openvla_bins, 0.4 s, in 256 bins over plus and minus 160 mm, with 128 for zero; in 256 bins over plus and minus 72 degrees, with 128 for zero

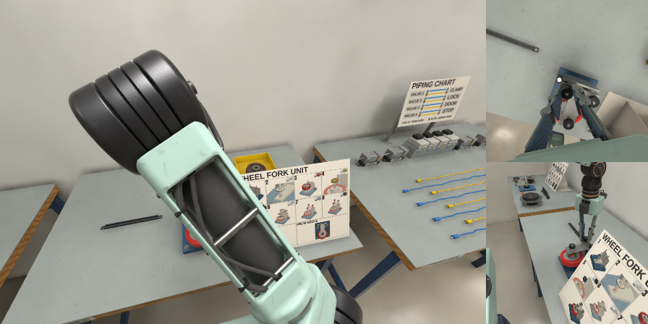R -202 150 717, 0 75 66, 67 -49 56, 25. Base. Camera 716, 0 -75 -66

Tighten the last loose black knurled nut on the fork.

128 128 128 127 95 100 77 128 128 128
